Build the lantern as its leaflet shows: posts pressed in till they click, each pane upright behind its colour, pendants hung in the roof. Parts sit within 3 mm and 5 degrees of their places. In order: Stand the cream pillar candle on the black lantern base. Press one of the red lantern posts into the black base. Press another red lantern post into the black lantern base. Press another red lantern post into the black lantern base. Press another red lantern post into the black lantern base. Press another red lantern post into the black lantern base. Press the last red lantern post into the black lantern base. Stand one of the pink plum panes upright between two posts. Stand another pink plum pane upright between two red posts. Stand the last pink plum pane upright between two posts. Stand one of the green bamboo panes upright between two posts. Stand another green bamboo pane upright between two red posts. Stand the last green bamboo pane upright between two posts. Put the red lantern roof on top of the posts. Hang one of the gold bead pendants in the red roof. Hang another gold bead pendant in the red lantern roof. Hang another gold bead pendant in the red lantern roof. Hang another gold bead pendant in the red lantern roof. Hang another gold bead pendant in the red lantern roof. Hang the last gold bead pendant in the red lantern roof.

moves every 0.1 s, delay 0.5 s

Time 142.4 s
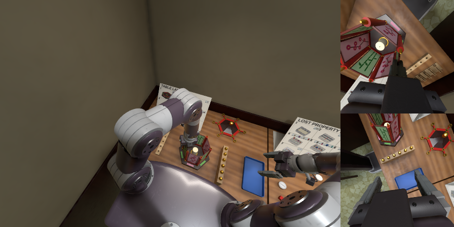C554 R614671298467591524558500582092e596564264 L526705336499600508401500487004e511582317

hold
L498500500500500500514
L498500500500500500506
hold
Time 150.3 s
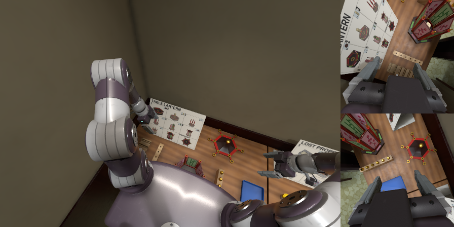C554 R614672298467591524558500582092e596564264 L477672354535593493481500402094e462558324

R499505507499500499500
R499511514498500497493
R497519524497501496500
R496526531496501494489
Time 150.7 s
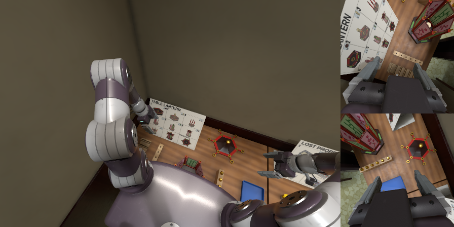C554 R614672298467591524558500582092e596564264 L477672354535593493481500402094e462558324

R495530535496501493500
R494532537496501493493
R494531537496502493500
R495531537496502492494
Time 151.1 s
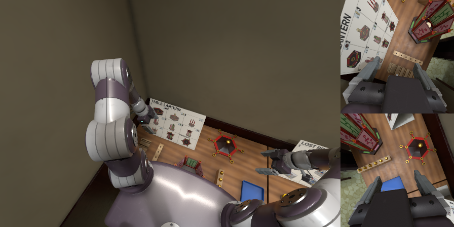C554 R614675302469593522558500582085e596566266 L477672354535593493481500402094e462558324

R497531538496501492500
R498531539496501492493
R497531540496501492500
R496532539496501492494
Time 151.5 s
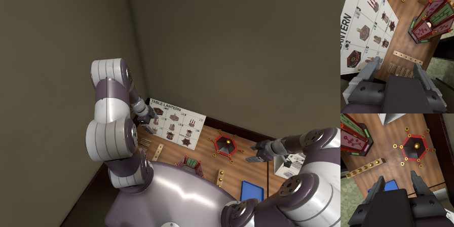C554 R611690319479597514559502581073e596578283 L477672354535593493481500402094e462558323

R496532539496502492500
R495533538496502493500
R495536528498501495500
R496537515499500496500
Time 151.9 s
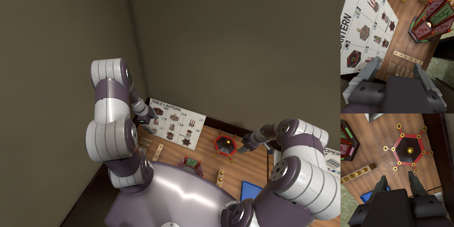C554 R611702334488599507560501580060e594588293 L477672353535593493481500402094e462558323

R499529506
R501518502501500499503
R501507500
R501501499501500500496
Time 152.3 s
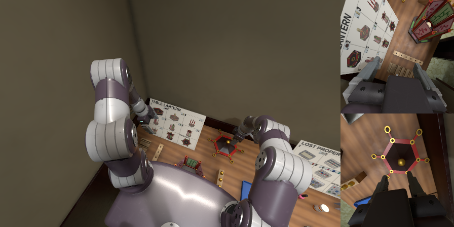C554 R608719351498600500562502579054e588611307 L477672353535593493481500402094e462558323

R500499499
hold
hold
hold
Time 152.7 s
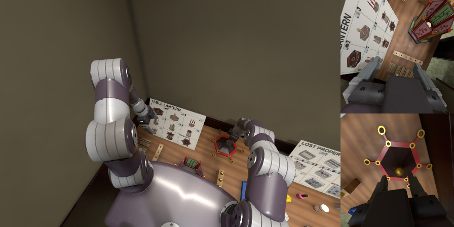C554 R608728353500600499562501579057e587622308 L477672353535593493481500402094e462558323

R500503502
R500508505
R500513504
R501515501
R501514499
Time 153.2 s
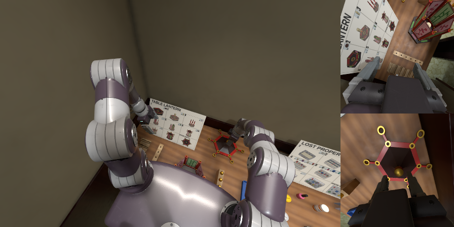C554 R608728353500600500562500579052e587622308 L477672353535593493481500402094e462558323

R501511498
R501506498
hold
hold
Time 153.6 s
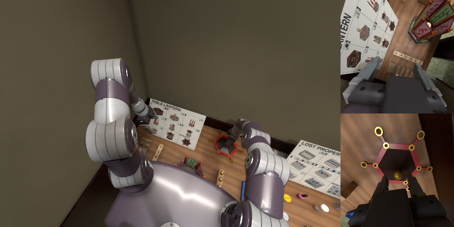C554 R608733355500600499562501579052e587629308 L477672353535593493481500402094e462558323

hold
R500498499501500500460
R500499499501500500460
R500499499500500500462
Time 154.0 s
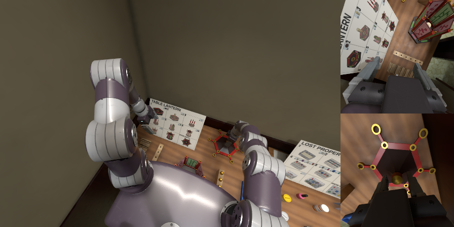C554 R609736354500600499562501579052e587633307 L477672353535593493481500402094e462558323

hold
hold
hold
R499489499
R499478499
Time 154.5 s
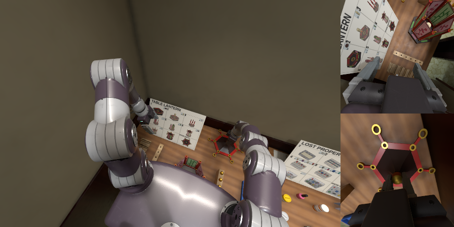C554 R609736355500600500562500579027e587633307 L477672353535593493481500402094e462558323

R500462501
R500450500
R500442500
R500440498
R500440498
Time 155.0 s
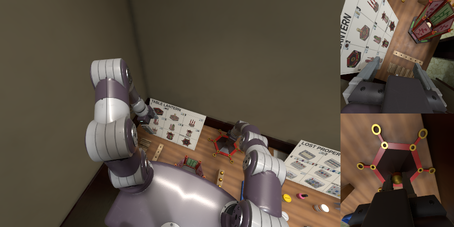C554 R609734354500600500562500579027e587628308 L477672353535593493481500402094e462558323

R501438500
R501438499
R501439498
R498443498
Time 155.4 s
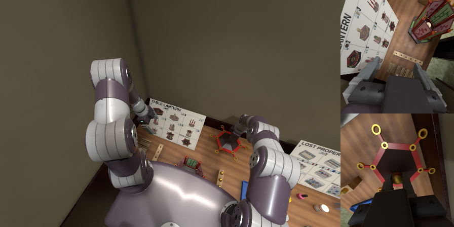C554 R609714355500600500562500579027e587606308 L477672353535593493481500402094e462558323

R492447497
R478453494
R463461490
R451473486
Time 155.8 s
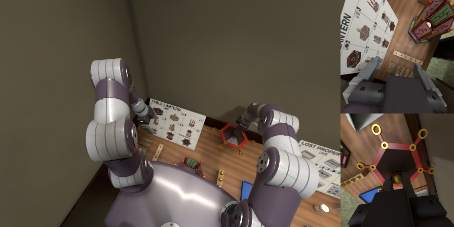C554 R609689354500600500562500579027e585586304 L477672353535593493481500402094e462558323

R445485485
R442493485
R443496485
R445496486
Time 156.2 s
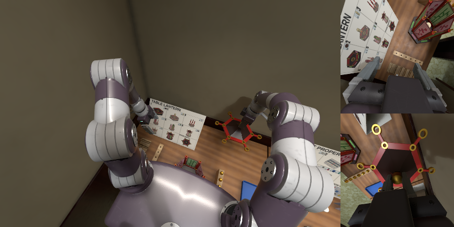C554 R602668353500600500562500579027e578570298 L477672353535593493481500402094e461558323

R445497487
R445499486
R446502485
R458515488
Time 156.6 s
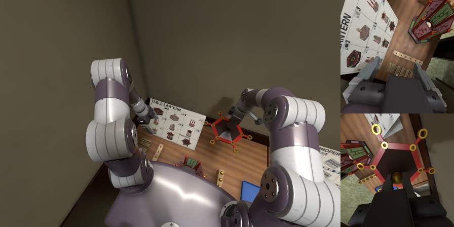C554 R583663348501600500562499579027e569563295 L477672353535593493481500402094e462558323

R474527492
R488527495
R498518497
R501508497
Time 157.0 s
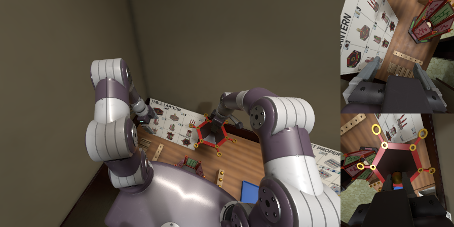C554 R556663342501600500562500579027e554558290 L477672353535593493481500402094e462558323

hold
hold
hold
hold
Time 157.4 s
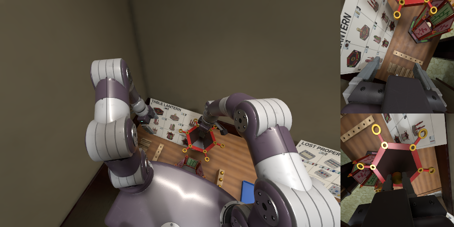C554 R547673339500600500562500579027e551564294 L478672354535593493481500402094e462558323

B492500500
B479500500
B464500499
B452501499
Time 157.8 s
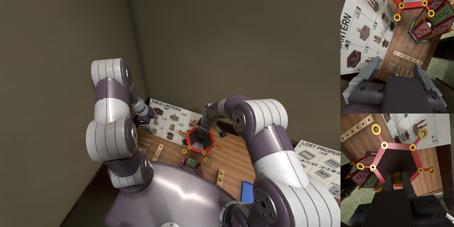C554 R547675339500600500562500579027e551564294 L477672353535593493481500402094e462558323

B443501499
B440501499
B442500499
B447500499
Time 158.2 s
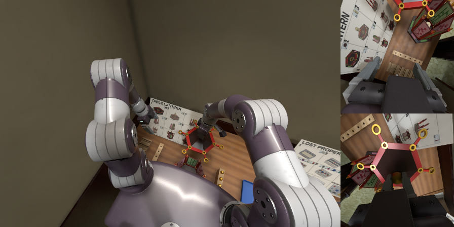C554 R546675337500600499562501579027e548564288 L477672352535593492481499402094e460557317

B457501499
B470501500
B484500500
hold
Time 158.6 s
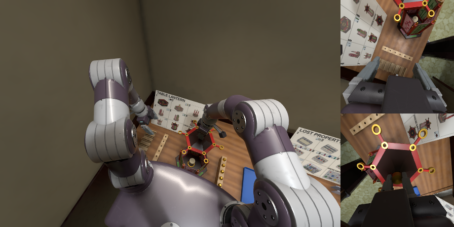C554 R546674339500600500562500579027e551564294 L477671353535593494481500402094e462557324

hold
hold
hold
hold
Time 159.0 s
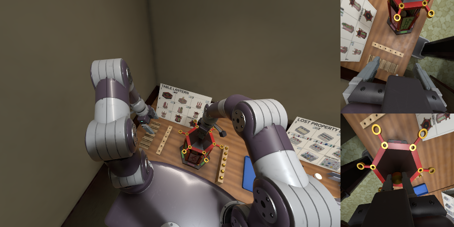C554 R547674340500600500562500579027e552564296 L478671354535593493481500402094e463558325

hold
hold
hold
hold
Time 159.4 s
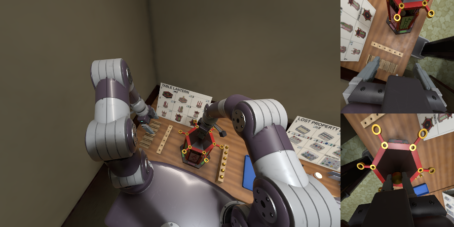C554 R547675339500600500562501579027e550564293 L477672353535593493481500402094e462558322

hold
R501503498
R501508498
R502512499
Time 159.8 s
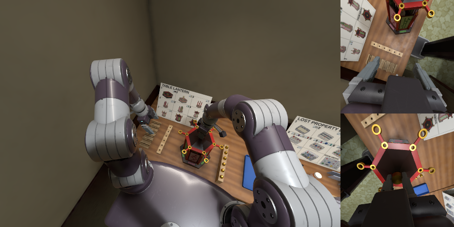C554 R547675339500600500562500579027e551564295 L477672354535593493481500402094e462558324

R503512500
R502511500500499500500
R501509500
R501507499
